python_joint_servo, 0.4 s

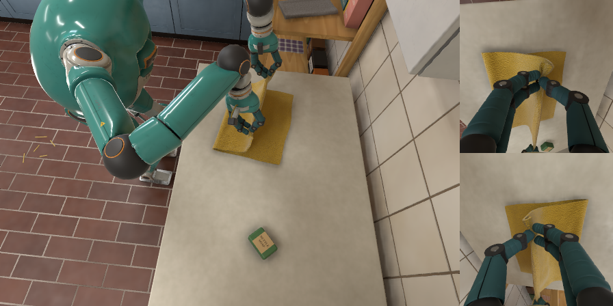R joints 99 82 -50 110 -91 98 63, 526 -291 966, 23 -5 -97, -95 19 -24, 0, tips 0 -12 145, 12 2 146, -12 3 146. L joints 134 33 -86 76 -82 82 61, 572 -60 966, 23 -4 -97, 96 -18 24, 0, tips 0 13 145, 12 -2 146, -12 -1 146. Torso joints 378. Camera 490 -718 1598, -1 47 -88, 99 9 4
right.servo_j([1.729, 1.439, -0.867, 1.918, -1.582, 1.705, 1.094])
right.gripper.move(0.000)
right.move_thumb(0.000, -0.012, 0.145)
right.move_index(0.012, 0.002, 0.146)
right.move_middle(-0.012, 0.003, 0.146)
left.servo_j([2.344, 0.572, -1.493, 1.322, -1.423, 1.431, 1.068])
left.gripper.move(0.000)
left.move_thumb(0.000, 0.013, 0.145)
left.move_index(0.012, -0.002, 0.146)
left.move_middle(-0.012, -0.001, 0.146)
torso.move(0.378)

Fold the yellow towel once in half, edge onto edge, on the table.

right.servo_j([1.633, 1.359, -0.930, 1.795, -1.728, 1.567, 1.016])
right.move_thumb(0.000, 0.009, 0.135)
right.move_index(0.012, -0.013, 0.138)
right.move_middle(-0.012, -0.012, 0.138)
left.servo_j([2.239, 0.467, -1.538, 1.129, -1.498, 1.331, 0.965])
left.move_thumb(0.000, -0.008, 0.135)
left.move_index(0.012, 0.012, 0.139)
left.move_middle(-0.012, 0.014, 0.138)
